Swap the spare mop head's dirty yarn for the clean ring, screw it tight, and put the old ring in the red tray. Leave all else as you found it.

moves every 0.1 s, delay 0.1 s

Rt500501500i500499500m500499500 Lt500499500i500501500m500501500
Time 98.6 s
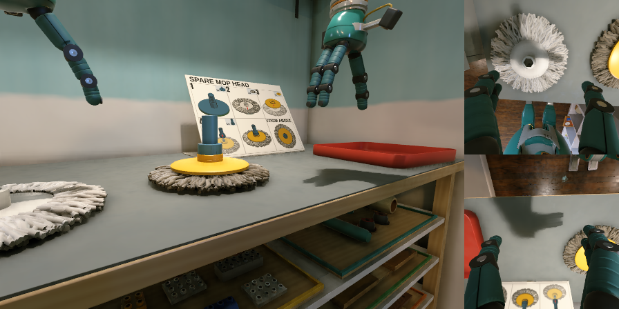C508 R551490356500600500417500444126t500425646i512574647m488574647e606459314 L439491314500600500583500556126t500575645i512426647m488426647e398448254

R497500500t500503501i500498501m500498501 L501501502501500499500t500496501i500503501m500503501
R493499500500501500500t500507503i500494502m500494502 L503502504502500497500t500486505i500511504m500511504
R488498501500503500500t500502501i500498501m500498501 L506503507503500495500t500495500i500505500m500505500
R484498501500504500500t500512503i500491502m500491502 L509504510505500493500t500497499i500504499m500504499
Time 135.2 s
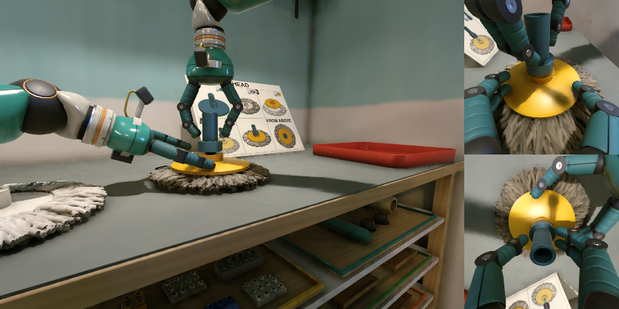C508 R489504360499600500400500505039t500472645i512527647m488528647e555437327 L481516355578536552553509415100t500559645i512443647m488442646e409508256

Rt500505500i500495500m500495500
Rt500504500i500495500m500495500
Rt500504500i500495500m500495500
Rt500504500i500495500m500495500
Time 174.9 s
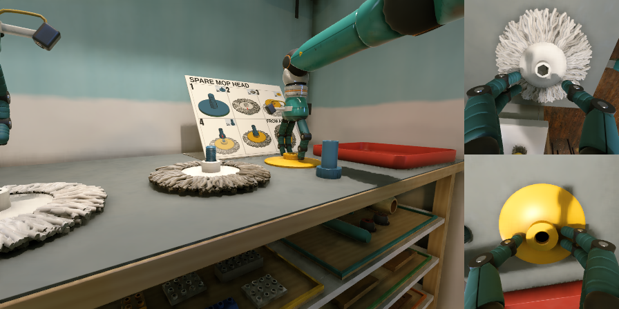C508 R542520403500600500475500597061t500460645i512538646m488539646e565458332 L429504310498600500555501417064t500541645i512460647m488460646e390460249

R497475498500499500500
R491477493
R484482486m500499500
R477489481
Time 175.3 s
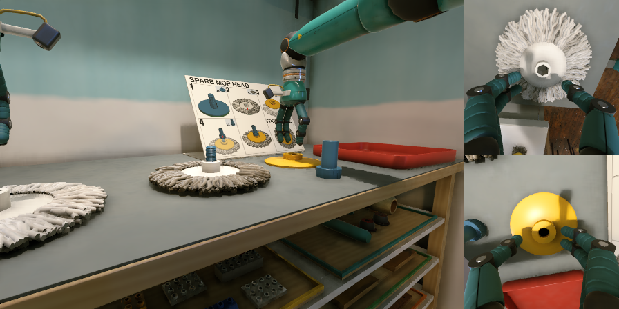C508 R538509400500600500474500597061t500460645i512538646m488539646e566452331 L429504310498600500555501417064t500541645i512460647m488460646e390460249

R473493478t500501500i500499500
R471494477
R471495476
R472495476t500504500i500497500m500497500e503497498
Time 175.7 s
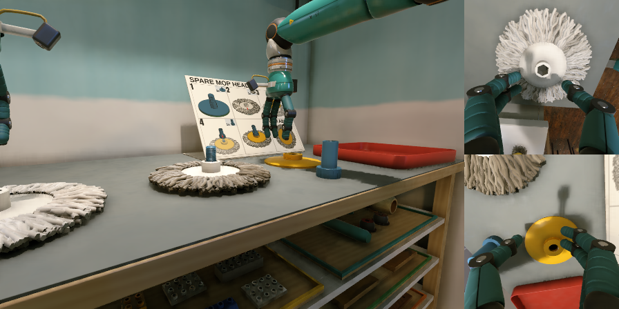C508 R527507392500600500474500597060t500461645i512538646m488538646e569449330 L429504310498600500555501417064t500541645i512460647m488460646e390460249

R472496477t500501500i500500501m500499500
R471496477t500504500i500497500m500497500
R470495477t500501500i500499500m500499500
R471495476t500499500i500499500
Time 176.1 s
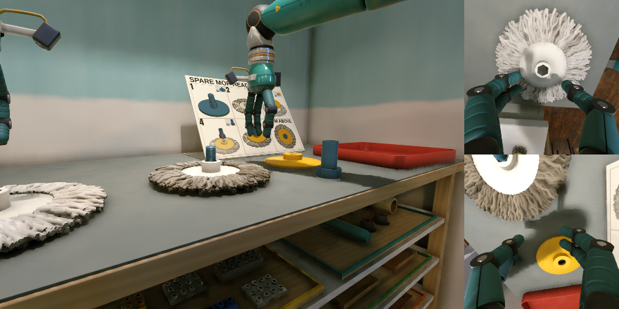C508 R513504380500600500474500597055t500464645i512536646m488536646e568446329 L429504310498600500555501417064t500541645i512460647m488460646e390460249

R471495476t500499500
R471495477e490498501
R471494477t500501500i500499500
R471495477m500499500
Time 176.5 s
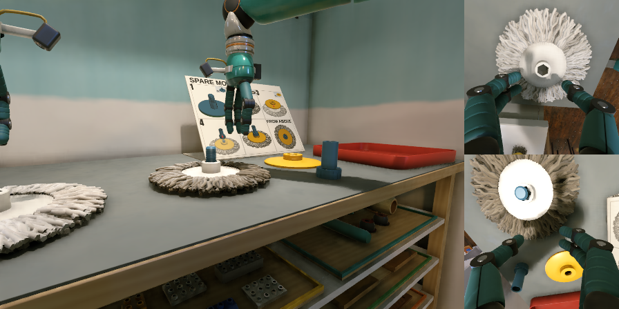C508 R502503371500600500474500597056t500463645i512536647m488536646e565445329 L429504310498600500555502417064t500541645i512460647m488460646e390460249

R472497478
R476503481
R482510485
R490517491
